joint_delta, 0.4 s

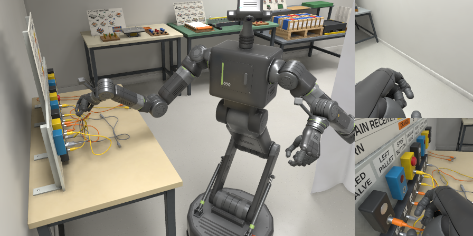R joints 43 21 8 82 -34 -98 105, 544 -563 220, 56 -33 -76, -53 -85 -3, 13, tips 17 28 106, 17 67 108, 6 44 74, -10 40 66, -21 39 59. L joints -15 51 36 137 58 -78 62, 366 354 234, 29 -48 -83, -86 -50 -1, 11, tips 17 -28 107, 17 -66 108, 7 -43 74, -10 -41 66, -21 -40 59. Torso joints 328. Base. Camera 1275 562 880, -70 -52 -48, -59 81 -2

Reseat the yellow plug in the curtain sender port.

R644445484312507461502499t500500500i500499500m500500500r500500500l501500499 L500500501501501499500501t501501500i500500500m500500500r500500501l500500499 B500500500
